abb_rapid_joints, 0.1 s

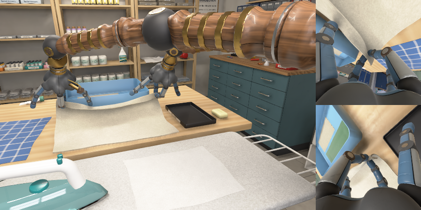R joints -20 90 -102 37 75 -60 -115, 900 312 107, 52 13 -85, -85 4 -52, 0, tips 0 -12 175, 124 0 174, -1 7 172, -127 0 173. L joints 18 95 112 37 -91 -61 -59, 902 748 108, 43 9 -90, -90 2 -43, 1, tips 0 10 175, 115 0 177, 3 -11 175, -116 0 177. Torso joints 302. Camera -67 622 424, 89 -29 -35, -32 -95 -2
T_ROB_R: MoveAbsJ [-20.4,90.4,-102.3,36.6,75.4,-60.1,-115.4], vmax, fine, tool0;
T_ROB_R: g_MoveTo 0.0;
T_ROB_R: Set_thumb [0.0,-12.1,175.4];
T_ROB_R: Set_index [123.5,-0.1,174.5];
T_ROB_R: Set_middle [-0.7,6.6,171.6];
T_ROB_R: Set_ring [-126.6,0.0,172.7];
T_ROB_L: MoveAbsJ [18.1,94.6,111.8,36.8,-91.5,-61.5,-58.8], vmax, fine, tool0;
T_ROB_L: g_MoveTo 1.2;
T_ROB_L: Set_thumb [0.0,9.6,175.4];
T_ROB_L: Set_index [115.0,-0.1,177.0];
T_ROB_L: Set_middle [3.4,-11.2,174.9];
T_ROB_L: Set_ring [-115.5,0.1,177.2];
Set_torso [302.1];

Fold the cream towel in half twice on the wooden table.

T_ROB_R: MoveAbsJ [-20.2,90.6,-101.9,37.4,75.8,-61.3,-115.4], vmax, fine, tool0;
T_ROB_R: Set_thumb [0.0,1.7,166.2];
T_ROB_R: Set_index [128.5,-0.2,171.1];
T_ROB_R: Set_middle [0.3,-9.8,159.6];
T_ROB_R: Set_ring [-129.6,0.0,170.8];
T_ROB_L: MoveAbsJ [17.9,94.7,111.4,37.6,-91.8,-62.3,-59.0], vmax, fine, tool0;
T_ROB_L: g_MoveTo 0.0;
T_ROB_L: Set_thumb [0.0,-5.5,165.3];
T_ROB_L: Set_middle [0.3,11.0,159.3];
T_ROB_L: Set_ring [-115.7,0.1,177.1];
